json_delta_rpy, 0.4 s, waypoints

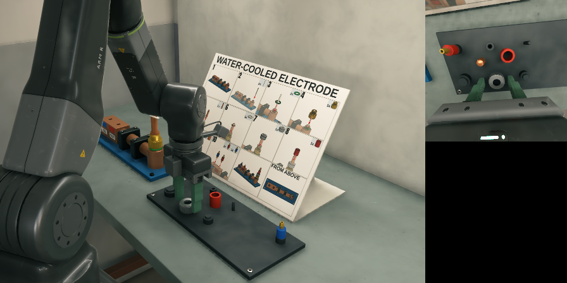R 422 73 33, 0 0 -100, -17 -99 0, 52. Base. Camera -155 -508 555, 68 60 -42, 66 -75 0

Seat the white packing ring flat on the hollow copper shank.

{"arm": {"position": {"x": 0.3, "y": 0.1, "z": -1.4}, "rotation": {"roll": 0.0, "pitch": -0.1, "yaw": 0.0}, "grip": 0.11}, "base": {"forward": 0.0, "left": -0.3, "turn_left": 0.0}}
